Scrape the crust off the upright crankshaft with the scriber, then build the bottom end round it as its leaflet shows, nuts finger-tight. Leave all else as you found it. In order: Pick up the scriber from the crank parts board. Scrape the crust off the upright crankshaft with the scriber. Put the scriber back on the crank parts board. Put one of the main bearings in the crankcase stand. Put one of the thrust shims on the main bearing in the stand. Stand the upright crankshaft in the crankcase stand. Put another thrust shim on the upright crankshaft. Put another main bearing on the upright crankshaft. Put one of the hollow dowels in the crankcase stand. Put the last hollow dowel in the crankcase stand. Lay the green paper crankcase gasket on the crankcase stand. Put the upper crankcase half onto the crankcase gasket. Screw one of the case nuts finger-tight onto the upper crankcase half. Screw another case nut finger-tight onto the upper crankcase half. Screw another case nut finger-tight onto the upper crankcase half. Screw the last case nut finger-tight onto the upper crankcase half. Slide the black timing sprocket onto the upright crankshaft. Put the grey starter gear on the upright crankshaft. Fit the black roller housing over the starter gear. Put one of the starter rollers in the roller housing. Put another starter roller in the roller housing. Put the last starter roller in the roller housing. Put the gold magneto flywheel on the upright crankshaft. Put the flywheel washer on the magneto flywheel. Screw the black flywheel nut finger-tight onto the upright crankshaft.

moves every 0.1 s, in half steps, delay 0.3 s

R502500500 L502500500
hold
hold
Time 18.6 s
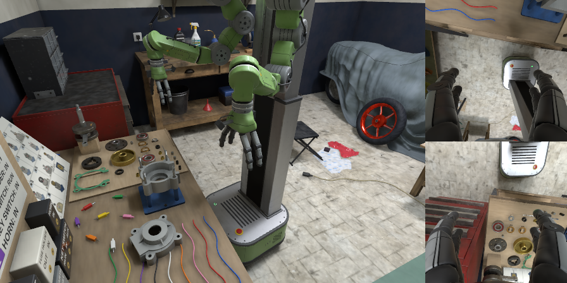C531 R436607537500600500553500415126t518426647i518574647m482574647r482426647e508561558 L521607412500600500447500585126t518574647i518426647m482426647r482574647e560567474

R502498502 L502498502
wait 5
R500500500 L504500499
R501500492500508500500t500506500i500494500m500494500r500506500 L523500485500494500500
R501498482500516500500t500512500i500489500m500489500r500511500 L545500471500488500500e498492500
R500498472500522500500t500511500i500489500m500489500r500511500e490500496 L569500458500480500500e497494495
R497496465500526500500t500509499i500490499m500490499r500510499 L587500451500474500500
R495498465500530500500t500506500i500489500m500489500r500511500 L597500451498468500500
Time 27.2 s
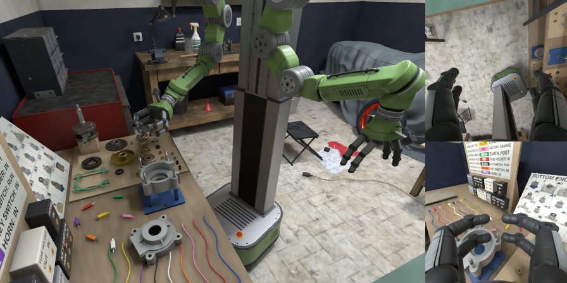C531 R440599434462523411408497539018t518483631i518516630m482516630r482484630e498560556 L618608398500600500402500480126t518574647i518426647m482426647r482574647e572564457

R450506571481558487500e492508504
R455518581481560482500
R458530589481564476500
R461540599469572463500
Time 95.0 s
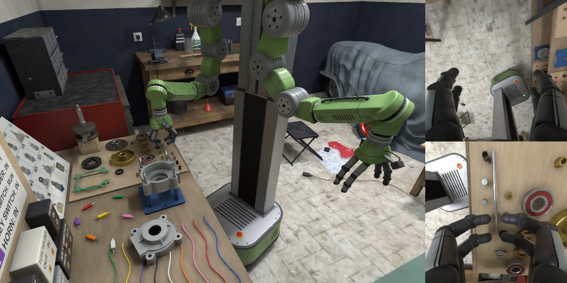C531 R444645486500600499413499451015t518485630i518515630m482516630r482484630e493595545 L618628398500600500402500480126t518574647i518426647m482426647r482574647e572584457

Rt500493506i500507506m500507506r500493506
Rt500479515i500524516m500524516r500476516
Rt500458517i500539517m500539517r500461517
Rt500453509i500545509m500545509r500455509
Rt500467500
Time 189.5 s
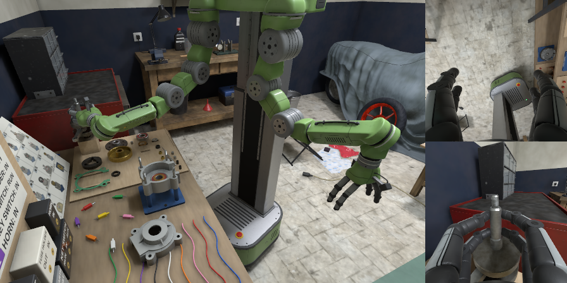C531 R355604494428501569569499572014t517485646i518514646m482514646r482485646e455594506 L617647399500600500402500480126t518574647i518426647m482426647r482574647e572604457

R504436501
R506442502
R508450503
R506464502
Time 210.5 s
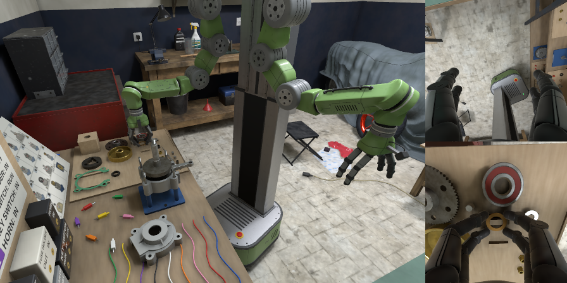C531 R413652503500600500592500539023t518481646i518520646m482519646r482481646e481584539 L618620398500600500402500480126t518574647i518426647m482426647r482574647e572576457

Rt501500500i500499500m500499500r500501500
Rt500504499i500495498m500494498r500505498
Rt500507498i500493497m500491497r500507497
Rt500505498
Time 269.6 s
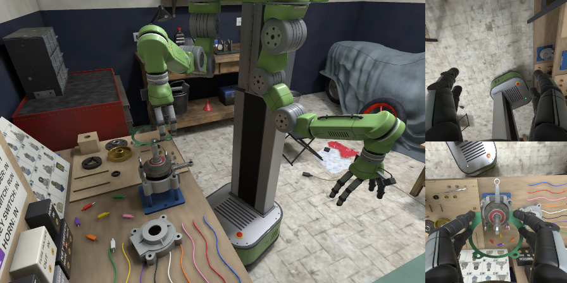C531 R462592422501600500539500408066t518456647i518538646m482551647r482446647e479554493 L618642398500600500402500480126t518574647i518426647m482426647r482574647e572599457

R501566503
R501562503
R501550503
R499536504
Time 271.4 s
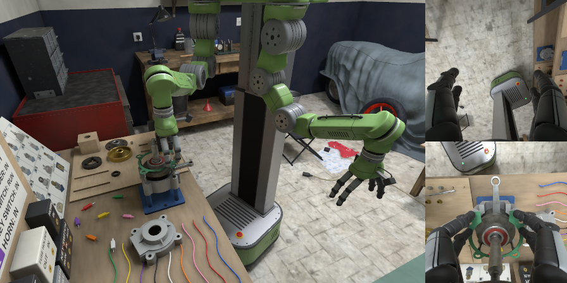C531 R462616422500600500539500408066t518456647i518538646m482551647r482446647e480571495 L618642398500600500402500480126t518574647i518426647m482426647r482574647e572599457

R499526502497500501500
R499522502497500503500
R501516503496500505500
R501514503498500506500
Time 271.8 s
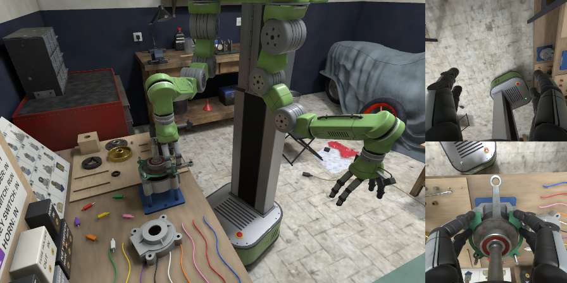C531 R462622422500600500539500408066t518456647i518538646m482551647r482446647e480575496 L618642398500600500402500480126t518574647i518426647m482426647r482574647e572599457

R500516504498500506500
R500516504
hold
hold
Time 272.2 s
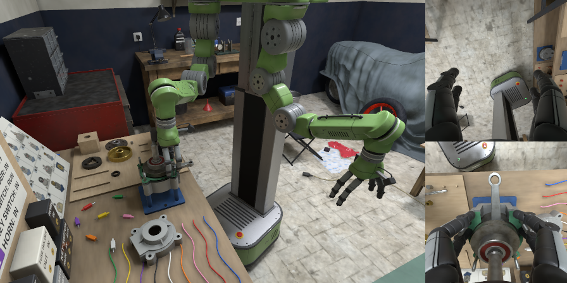C531 R462625422497600497539499408066t518456647i518537646m482551647r482445647e481578497 L618642398500600500402500480126t518574647i518426647m482426647r482574647e572599457

Rt500499501i500497501m500498501r500508501
Rt500490501i500510503m500505501r500500501
Rt500482500i500525502m500514500r500492500
Rt500482499i500530500m500516499r500488499
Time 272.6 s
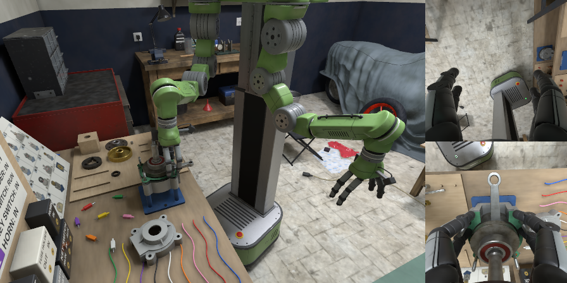C531 R462625422496600495539497408066t518456647i518537646m482550647r482445647e481579498 L618642399500600500402500480126t518574647i518426647m482426647r482574647e572599457

Rt500487499i500528498m500516498
Ri500511498m500507499
Ri500502499m500502500r500498500
Rm500499500
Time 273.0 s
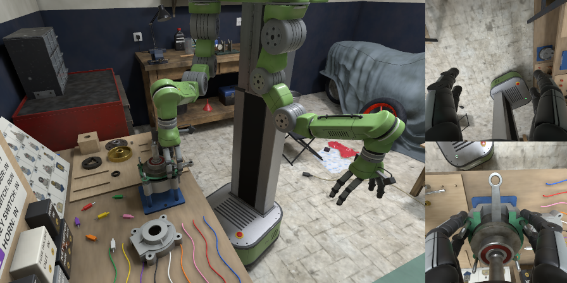C531 R462627422496600496539498408103t518439647i518557648m482562647r482438647e481579498 L618642399500600500402500480126t518574647i518426647m482426647r482574647e572599457

Rt500501500i500499500
hold
R499492502
R499478502
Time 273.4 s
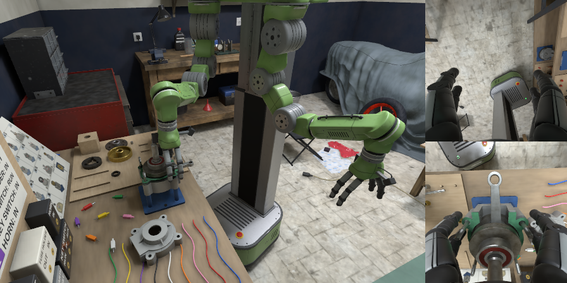C531 R462627422496600497539499408119t518432647i518567646m482568646r482433647e481579498 L618642398500600500402500480126t518574647i518426647m482426647r482574647e572599457

R501460503
R500444504
R500438504
R501444503e499458491 Le500502500
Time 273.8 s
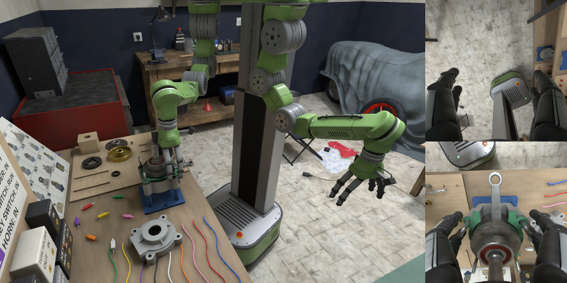C531 R462625422496600497539499408118t518433647i518567646m482567646r482433647e481578497 L618642398500600500402500480126t518574647i518426647m482426647r482574647e572599457

R499460502
hold
hold
R501500503
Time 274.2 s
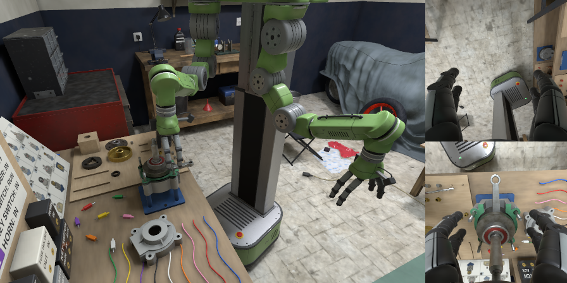C531 R462614422496600497539499408118t518433647i518567646m482567646r482433647e481572497 L618642398500600500402500480126t518574647i518426647m482426647r482574647e572599457

R501498503
R502500505t500505500i500494500m500494500r500506500
R508502507501500498500t500511500i500488500m500488500r500511500
R511506510t500510500i500488500m500488500r500512500
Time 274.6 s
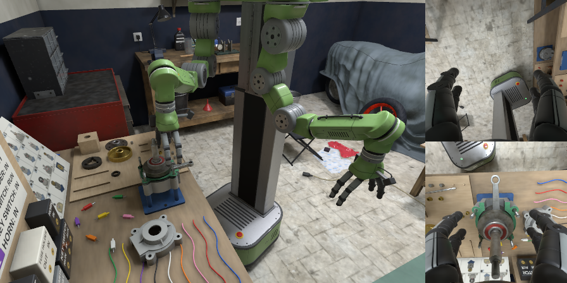C531 R462612422496600497539499408118t518433647i518567646m482567646r482433647e481569496 L618642398500600500402500480126t518574647i518426647m482426647r482574647e572599457

R511506510501500498500t500507500i500488500m500488500r500511500
R511506510501500498500t500505500i500487500m500488500r500512500
R513506511t500505500i500487500m500488500r500512500
R513508511503500499500t500506500i500488500m500488500r500512500
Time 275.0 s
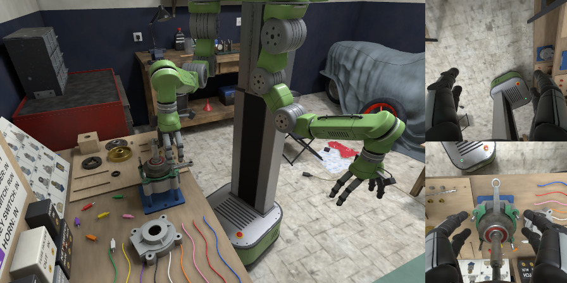C531 R464613423497600498539499408096t518444647i518555646m482555646r482444647e482570497 L618642398500600500402500480126t518574647i518426647m482426647r482574647e572599457

R512506509t500508500i500488500m500488500r500512500
R512506509501500496500t500509500i500488500m500488500r500512500
R513506511t500509500i500488500m500488500r500512500
R511508510501500498500t500509500i500488500m500488500r500512500
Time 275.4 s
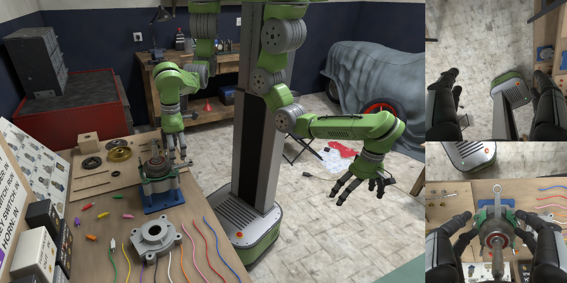C531 R466614425498600499539500408073t518451647i518540646m482540646r482459647e483571498 L618642398500600500402500480126t518574647i518426647m482426647r482574647e572599457

R511506510501500498500t500512500i500488500m500488500r500512500
R509512510t500512500i500495500m500495500r500505500
R506520507t500512500i500496500m500495500r500505500
R501530503t500506500i500499500m500499500r500502500
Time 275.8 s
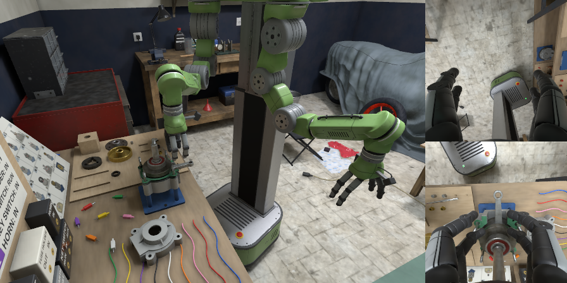C531 R469616426499600500539500408047t518463647i518525647m482526647r482473647e483572500 L618642398500600500402500480126t518574647i518426647m482426647r482574647e572599457

R499534502t500503499i500492498m500492498r500509498
R499532502t500502500i500499500m500498500r500502500
R501528503i500499500r500501500
R501520503t500505499i500496499m500496499r500504499
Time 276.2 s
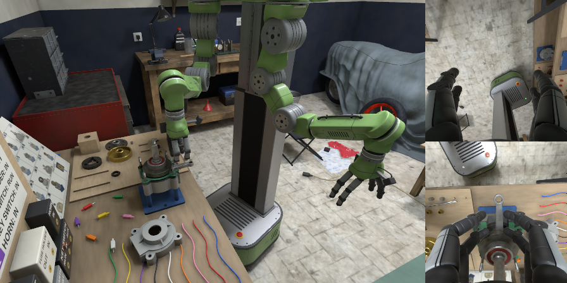C531 R470621427500600500539500408029t518475647i518520646m482521647r482479647e484575501 L618642398500600500402500480126t518574647i518426647m482426647r482574647e572599457

Rt500502500i500501500m500501500r500499500
R500500500t500502500i500499500m500499500r500501500
Rt500501501i500503501m500503501r500497501
R501500498
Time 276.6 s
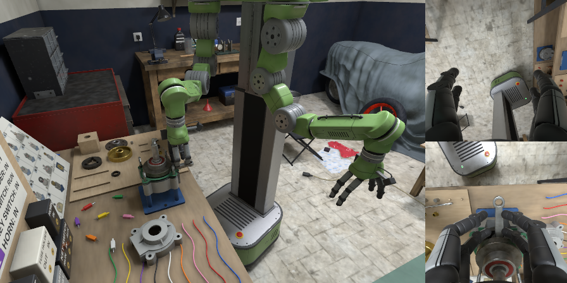C531 R470626427500600500539500408021t518479646i518516646m482516646r482484646e484579501 L618642398500600500402500480126t518574647i518426647m482426647r482574647e572599457

Rt500501500
R503498499
hold
R502498501
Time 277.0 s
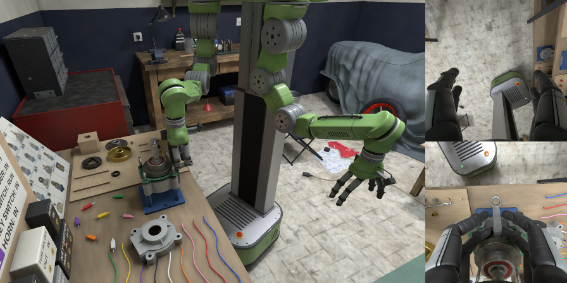C531 R470626426500600500539500408022t518480647i518518646m482518646r482481647e484579501 L618642398500600500402500480126t518574647i518426647m482426647r482574647e572599457

hold
R499498502
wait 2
R499478502t500494500i500506500m500506500r500494500
R500456504t500489500i500512500m500511500r500489500
R500436504t500485500i500516500m500516500r500484500
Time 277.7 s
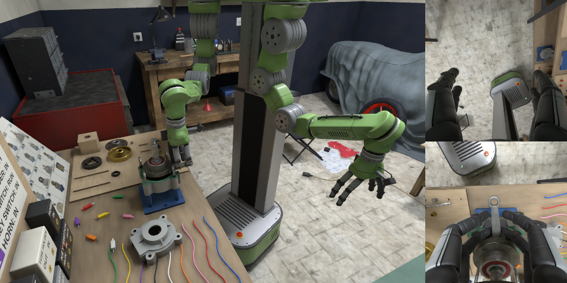C531 R470626425500600500539500408022t518481647i518518646m482519646r482481647e484579500 L618642398500600500402500480126t518574647i518426647m482426647r482574647e572599457

R500430506t500484500i500518500m500518500r500483500
R499434504t500483500i500518500m500518500r500482500
R499446504t500485500i500516500m500516500r500484500
R499468502i500510500m500510500
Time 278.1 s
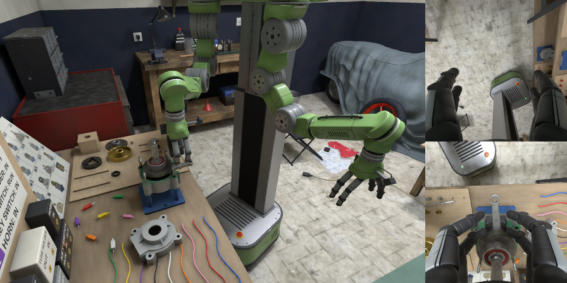C531 R470619426500600500539500408043t518470647i518529647m482529647r482471647e484575500 L618642398500600500402500480126t518574647i518426647m482426647r482574647e572599457

hold
hold
hold
R500498504 B501501501
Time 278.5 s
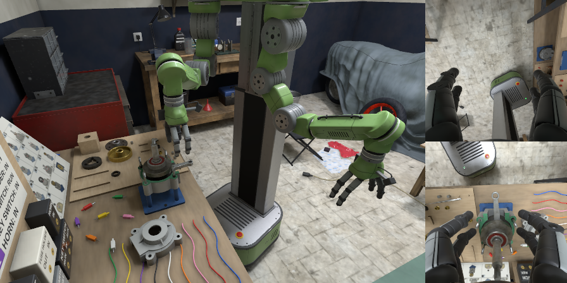C531 R470608426500600500539500408082t518451647i518548647m482548647r482452647e484568499 L618642398500600500402500480126t518574647i518426647m482426647r482574647e572599457

B506508510
B514520526
B522532542
B527539550
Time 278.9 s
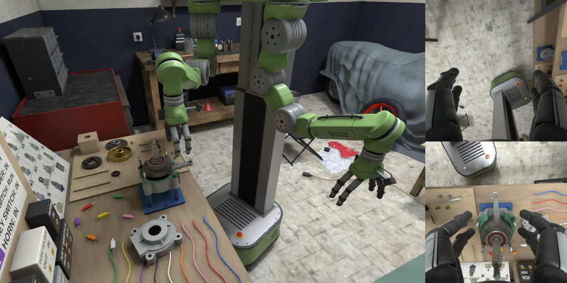C531 R470607426500600500539500408084t518450647i518550647m482550647r482450647e484568498 L618642398500600500402500480126t518574647i518426647m482426647r482574647e572599457

B527538548
B521530538
B511516521
hold
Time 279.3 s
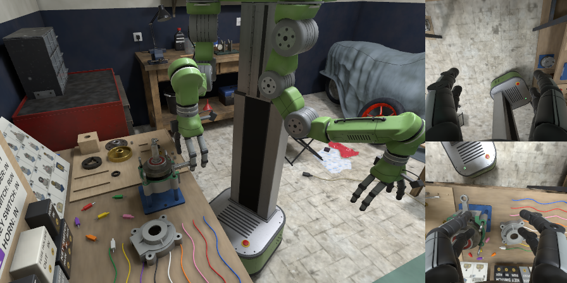C531 R485608402500600500550500413084t518450647i518550647m482550647r482450647e489568479 L635642393500600500405500468126t518574647i518426647m482426647r482574647e581599447

hold
hold
hold
hold
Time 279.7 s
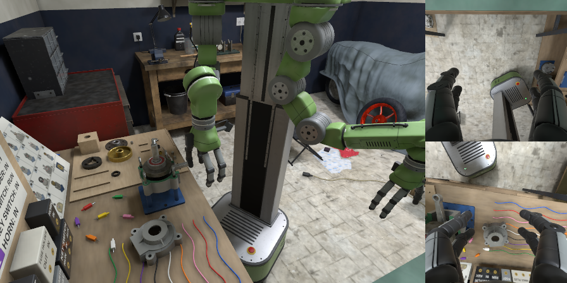C531 R493608391500600500554500416084t518450647i518550647m482550647r482450647e493568466 L643642390500600500407500463126t518574647i518426647m482426647r482574647e587599441

hold
hold
hold
hold
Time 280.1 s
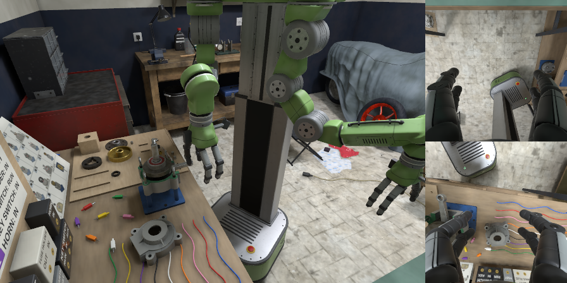C531 R492608392500600500554500416084t518450647i518550647m482550647r482450647e493568466 L643642391500600500407500463126t518574647i518426647m482426647r482574647e587599441

hold
R483512490
R465528473500498500500
R444540460500496500500
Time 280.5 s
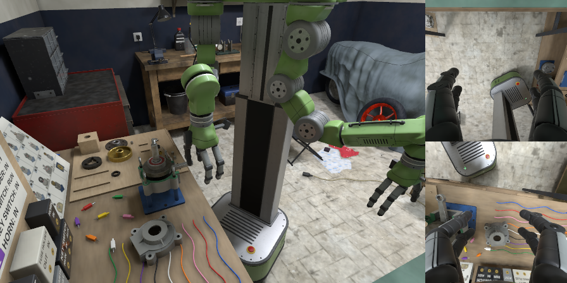C531 R492607392500600500554500416084t518450647i518550647m482550647r482450647e493568466 L643642391500600499407500463126t518574647i518426647m482426647r482574647e587599441

R430544457
R419548452497496501500
R415548450497494501500
R417552451497492501500
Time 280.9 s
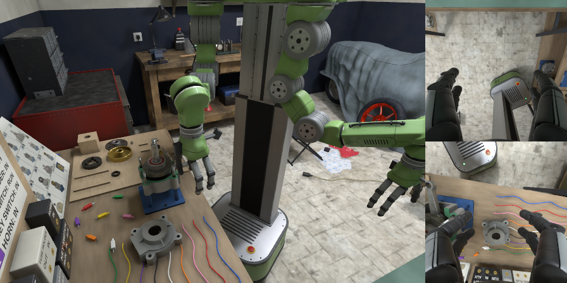C531 R484614386500600501556501417084t518450647i518550647m482550647r482450647e490569462 L643642390500600500407500463126t518574647i518426647m482426647r482574647e587599440

R421558456497494501500
R432564465497494501500
R444566472
R462560482496498500500
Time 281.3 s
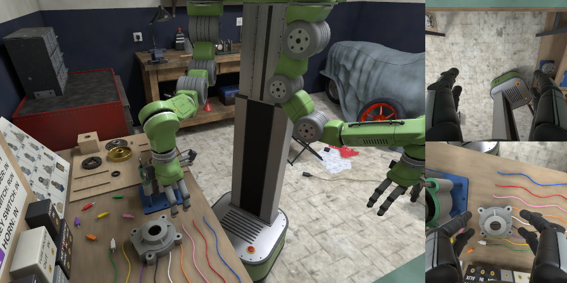C531 R467625375500600501559501419084t518450647i518550647m482550647r482450647e483570451 L643642391500600500407500463126t518574647i518426647m482426647r482574647e587599441

R477546491496498500500
R489524498
hold
hold
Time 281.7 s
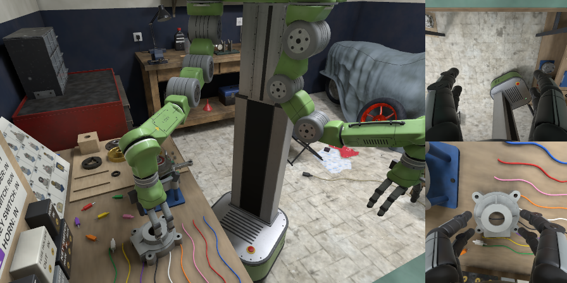C531 R457638370501600501561501421084t518450647i518550647m482550647r482450647e476568444 L643642390500600500407500463126t518574647i518426647m482426647r482574647e587599441

hold
R498516499499498502500
R498530499
R499532502
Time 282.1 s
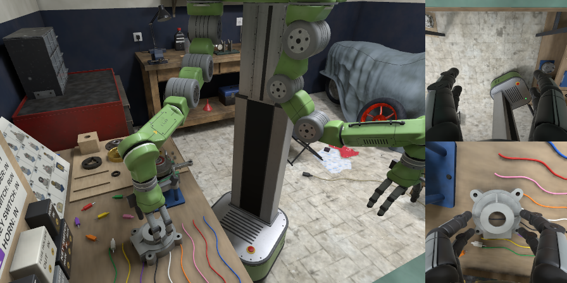C531 R456640370501600500561500421084t518450647i518550647m482550647r482450647e476569444 L643642391500600500407500463126t518574647i518426647m482426647r482574647e587599441

R499524502
hold
R501502503
hold
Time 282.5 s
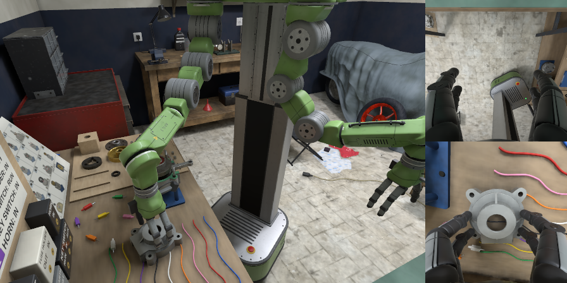C531 R456646369500600501562500422084t518450647i518550647m482550647r482450647e475569443 L643642390500600500407500463126t518574647i518426647m482426647r482574647e587599441

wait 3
Rt500507500i500495500m500495500r500505500
R500498504t500513500i500489500m500489500r500511500
Rt500512500i500488500m500488500r500511500
Ri500488500m500488500r500512500
Rt500504499i500494499m500494499r500506499
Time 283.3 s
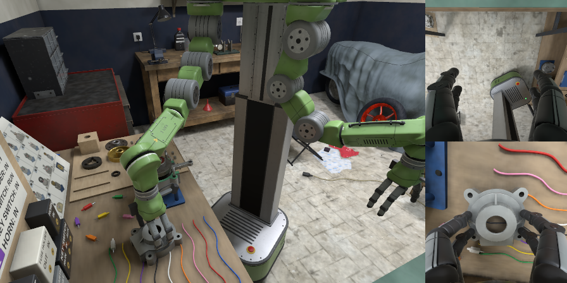C531 R456647369500600500562500422077t518454647i518547647m482547647r482453647e475569442 L643642391500600500407500463126t518574647i518426647m482426647r482574647e587599441

Rt500516497i500477496m500478496r500521496
Rt500528492i500462488m500462488r500537488
Rt500530491i500457485m500458486r500541486
hold
hold
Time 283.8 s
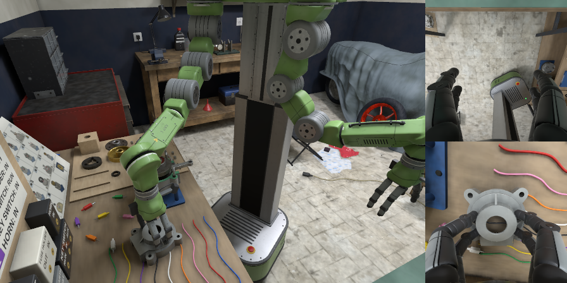C531 R456647369500600500562500422061t518462646i518539647m482538646r482462646e475569442 L643642391500600500407500463126t518574647i518426647m482426647r482574647e587599441

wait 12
R501494503
R501484503
R501470503
R499456502
R500458504
R500474504
hold
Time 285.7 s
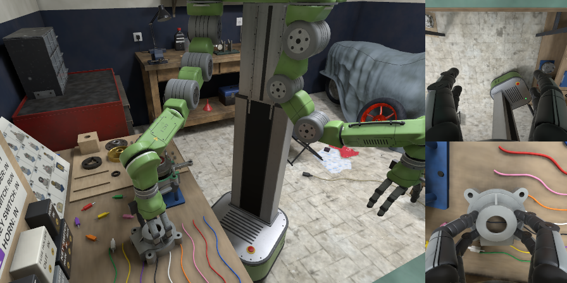C531 R456645369500600500562500422059t519463646i518538646m482538646r482463646e476569443 L643642390500600500407500463126t518574647i518426647m482426647r482574647e587599441

hold
R499494502
hold
R501494503
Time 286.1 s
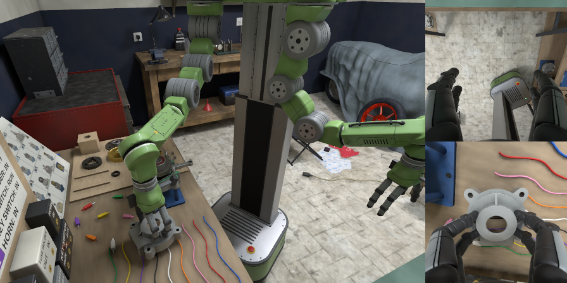C531 R456640369500600500562500422059t519463646i518538646m482538646r482463646e476569444 L643642391500600500407500463126t518574647i518426647m482426647r482574647e587599441

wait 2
R498470503e499488502
R494446506
R492422502
R492416502
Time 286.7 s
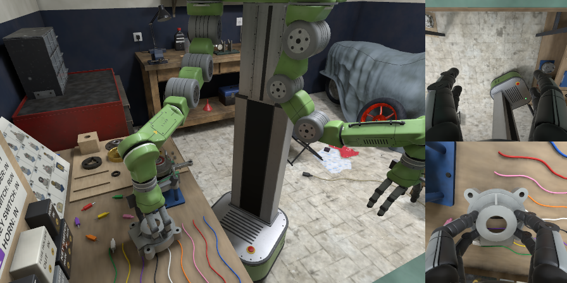C531 R456640369500600500562500422059t519463646i518538646m482538646r482463646e476569443 L643642391500600500407500463126t518574647i518426647m482426647r482574647e587599441

R494406499
R497406501
R503404502500500500500
R507406504
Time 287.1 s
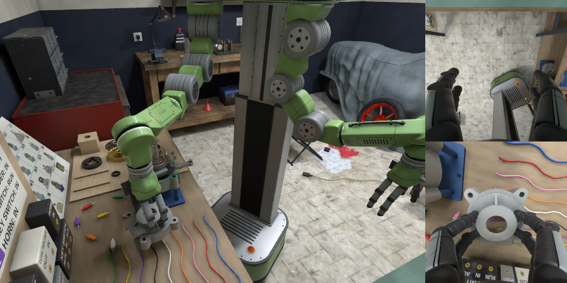C531 R455627369500600500562500422059t519463646i518538646m482538646r482463646e475565444 L643642391500600500407500463126t518574647i518426647m482426647r482574647e587599441

R510414506
R510426506i501458486m501459486r501539487
R506454506i501458486m501459486r501539487
R502480504i501458486m501459486r501540487
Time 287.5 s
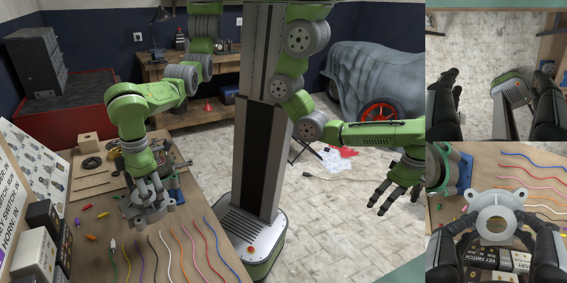C531 R455609369500600499562500422059t519463646i518538646m482538646r482463646e475557443 L643642390500600500407500463126t518574647i518426647m482426647r482574647e587599441

Ri501458485m501459486r501540486
Ri501458485m501459486r501540486
Ri501458486m501459486r501539487 B500500499
R500494504i501458486m502459486r502539487 B500496491
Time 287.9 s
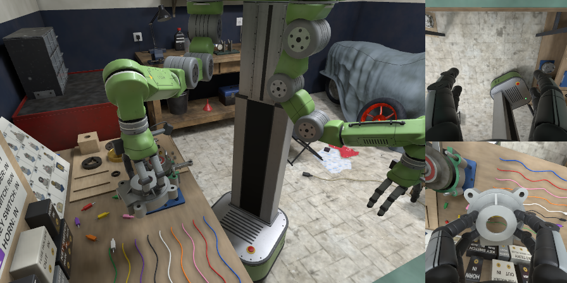C531 R456599369500600500562500422059t519463646i518538646m482538646r482463646e476552443 L643642391500600500407500463126t518574647i518426647m482426647r482574647e587599441

Ri502458485m502459486r502540486 B498488476
Ri502458485m502459486r502540486 B497479458
Rt499528492i502458486m502459486r502539487 B495472444
Ri502458486m502459486r502539487 B494467435
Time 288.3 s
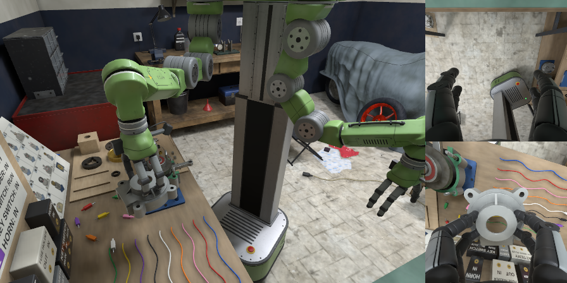C531 R455599370500600500561500421059t519463646i518538646m482538646r482463646e475551444 L642642390500600500407500464126t518574647i518426647m482426647r482574647e586599441

Ri502458485m502459486r502539486 B493465431
Ri502458485m502459486r502540486 B494467434
Ri502458486m502459486r502540487 B495471441
Ri502458486m502459486r502540487 B496478454
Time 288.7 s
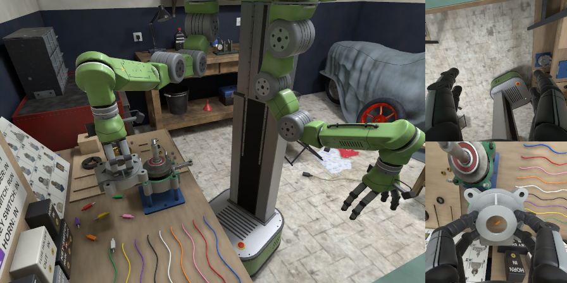C531 R429599393500600500549500413059t519463646i518538646m482538646r482463646e460551463 L617642385500600500402500478126t518574647i518426647m482426647r482574647e570599444

Ri502458485m502459486r502540486 B497486470
Ri502459485m502459486r502540486
Ri502459485m502459486r502540486
Ri502459486m502459486r502540487
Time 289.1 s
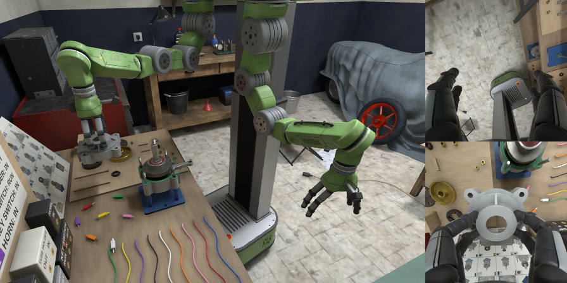C531 R405599424500600500534500406059t519463646i518538646m482538646r482463646e447551487 L588641384500600499400500495126t518574647i518426647m482426647r482574647e552599449

Ri502459486m502459486r502540487
Ri502458485m502459486r502540486
Ri502458485m502459486r502540486
Ri502459485m502459486r502540486
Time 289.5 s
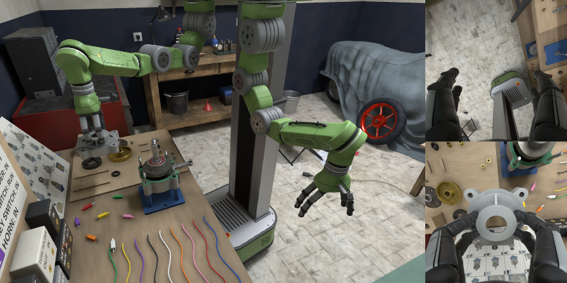C531 R403599427500600500532500405059t519463646i518538646m482538646r482463646e446551490 L585642384500600500400500497126t518574647i518426647m482426647r482574647e550599450

Ri502459485m502459486r502540486
Ri502459486m502459486r502540487
Ri502459486m502459486r502540487
Ri502459485m502459486r502540486
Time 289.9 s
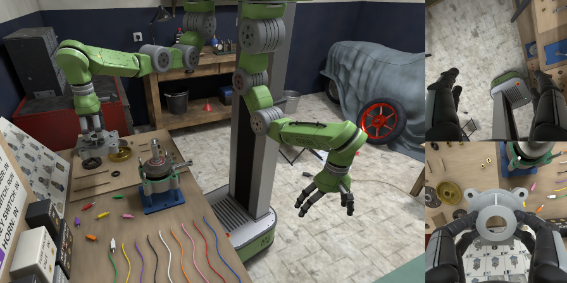C531 R402599428500600500531500405059t519463646i518538646m482538646r482463646e446551490 L585642384500600500400500497126t518574647i518426647m482426647r482574647e550599450

R500488502500490500500i502458485m502459486r502540486
R498478498500476500500i502459485m502459485r502540486
R503472494500466500500i502459485m502459485r502540486
R512472492498462500500i503459485m503459485r503540486
